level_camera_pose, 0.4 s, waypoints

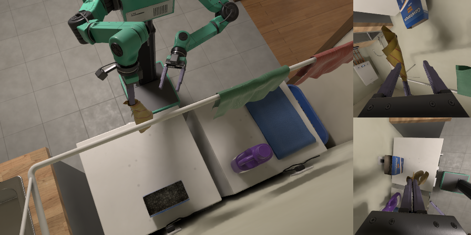R -107 827 359, 0 95 -31, -41 29 87, 2. L 25 977 485, -24 7 -97, 94 -24 -25, 61. Camera 2245, 5 94 34, 100 -6 0
R473707340500595469459529587002 L506744371476507403594476475061

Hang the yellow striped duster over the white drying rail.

R473707340498596471459526587001 L503755377464503407593499464061
